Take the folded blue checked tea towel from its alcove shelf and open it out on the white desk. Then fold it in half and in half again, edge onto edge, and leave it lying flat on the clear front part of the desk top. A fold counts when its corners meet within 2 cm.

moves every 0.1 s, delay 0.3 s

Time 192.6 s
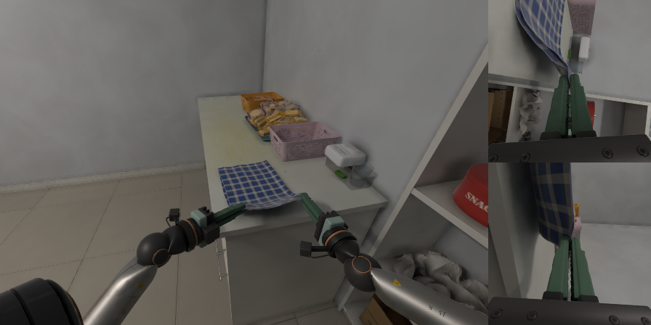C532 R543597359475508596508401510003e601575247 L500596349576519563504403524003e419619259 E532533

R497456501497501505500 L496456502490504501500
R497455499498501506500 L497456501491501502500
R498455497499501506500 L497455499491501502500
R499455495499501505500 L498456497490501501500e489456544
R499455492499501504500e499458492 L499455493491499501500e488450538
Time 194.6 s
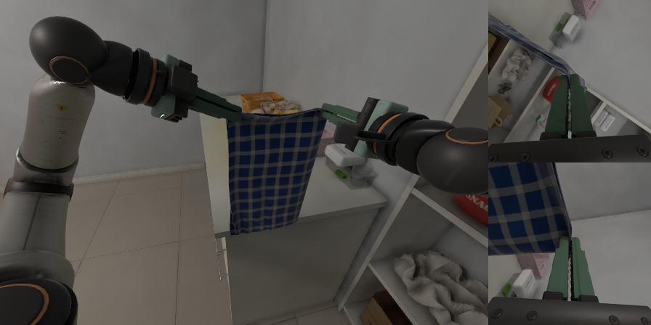C532 R542534348476510597525404516003e601516236 L498533339573546550505423563003e410561317 E532533

hold
hold
hold
hold
hold
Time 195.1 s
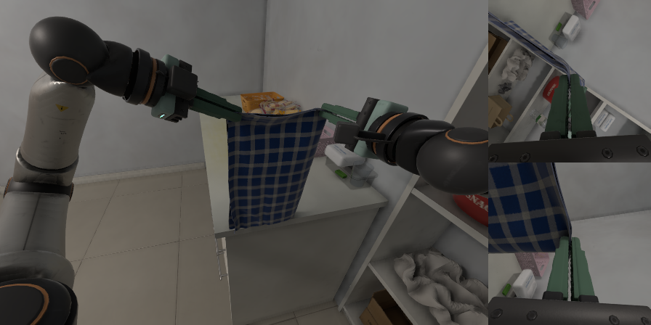C532 R542534348476510597525404516003e601516236 L498533339573546550505423563003e410561317 E532533

hold
hold
hold
hold
hold
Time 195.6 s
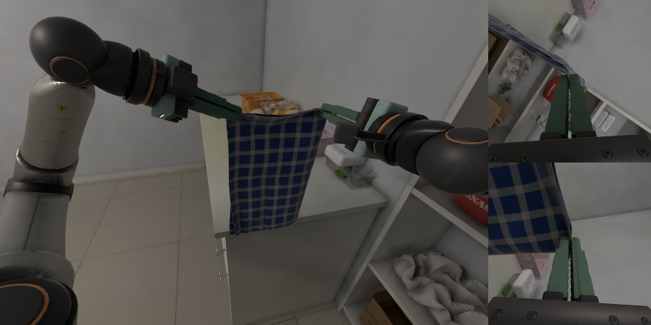C532 R542534348476510597525404516003e601516236 L498533339573546550505423563003e410561317 E532533

hold
hold
hold
hold
hold
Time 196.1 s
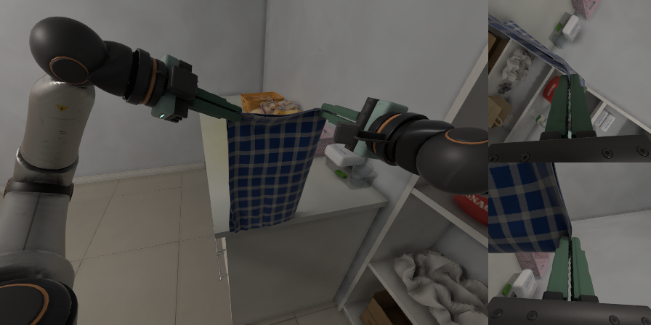C532 R542534348476510597525404516003e601516236 L498533339573546550505423563003e410561317 E532533

hold
hold
hold
hold
hold
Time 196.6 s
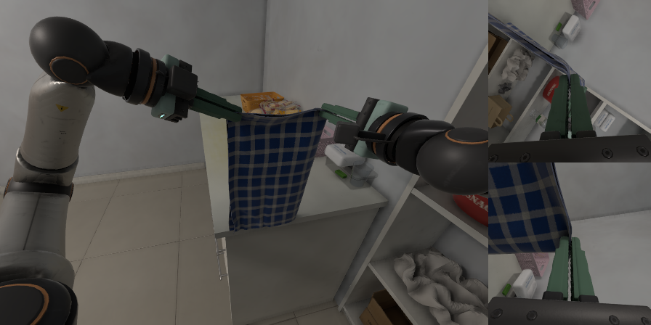C532 R542534348476510597525404516003e601516236 L498533339573546550505423563003e410561317 E532533

hold
hold
hold
hold
hold
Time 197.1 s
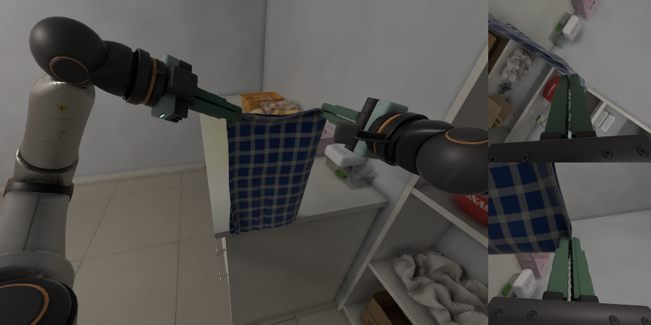C532 R542534348476510597525404516003e601516236 L498533339573546550505423563003e410561317 E532533

hold
hold
hold
hold
hold
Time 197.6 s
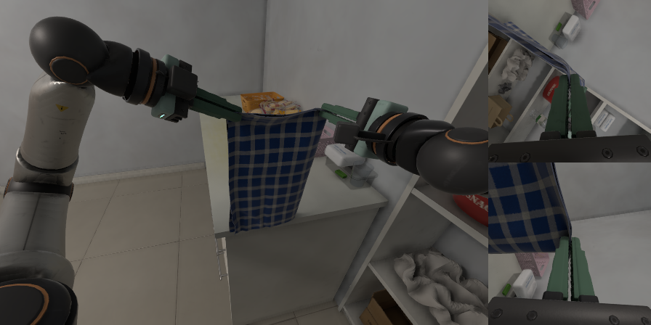C532 R542534348476510597525404516003e601516236 L498533339573546550505423563003e410561317 E532533

hold
R501501494 L501501495499501501500
R502502489 L503502489
R504503486 L504503485499502502500
R504506486 L503506486499503502500
R502512491 L502512491499503500500
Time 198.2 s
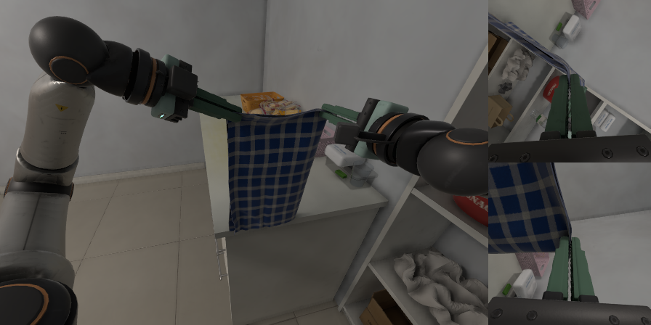C532 R543535346476510597525404516003e602516234 L498533337573547549506423564003e410560317 E532533

R500516497 L500517497500503498500
R498516509 L497516510502501497500
R495513521501500500500 L495512521502499498500
R493510530501500499500 L493509530502497498500
R492506534501500499500 L491507536503495498500
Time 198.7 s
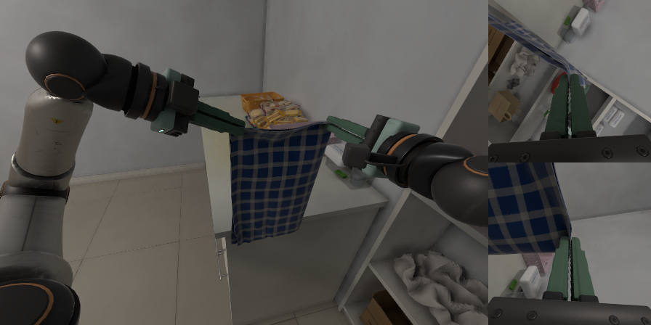C533 R543541347476510597525404516003e605521239 L499540338576547545509424564003e404565317 E532533

R492505536502500499500 L490505537503494498500
R492504536502500499500 L491505537503494499500
R492505536502500499500 L492505537503495499500
R491505536502501499500 L491506537503495499500
R492506536502501499500 L491507537503494498500
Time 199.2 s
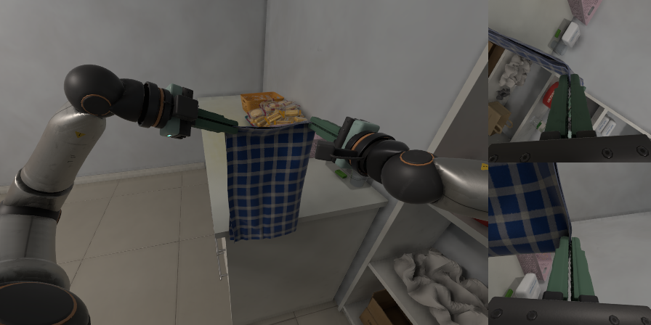C532 R540545359476508597523404514003e596527248 L495543350574542553502420560003e404572310 E532533

R492507536503501499500 L491508536504494498500
R492510536 L492510536504495499500
R492513534502501500500 L492513535504495499500
R494515530502501499500 L492516531504496500500
R494519527502501499500 L493519527504496500500
